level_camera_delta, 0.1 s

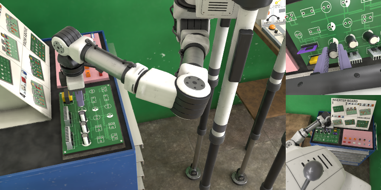R -215 703 708, 0 100 0, 23 0 -97, 21. Base. Camera 1732, -1 70 72, 100 2 0

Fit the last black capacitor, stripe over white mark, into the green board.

R500510501500500500479 B500500500
